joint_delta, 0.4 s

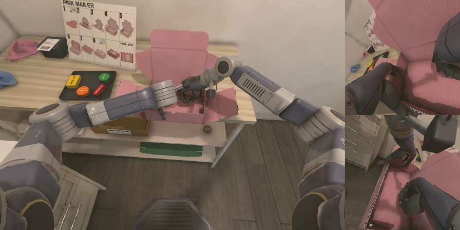R joints 34 68 -81 76 86 -61 -35, 548 -68 60, 0 0 -100, 35 94 0, 0, tips 18 49 116, 21 60 122, 4 66 122, -13 72 121, -28 74 109. L joints 19 64 -87 91 23 -100 96, 528 76 56, 5 3 -100, -86 -50 -6, 96, tips 14 37 106, 19 -100 126, 6 -114 124, -13 -107 121, -31 -124 85. Torso joints 585. Base. Head 0 55. Camera 107 0 594, 57 0 -82, 0 -100 0

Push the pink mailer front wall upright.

R579540559556567432475531t497474508i500510503m500504503r500499500l500499500 L499500499501498497502500t501500500i500496498m500500500r500500500l500500499 B500500500
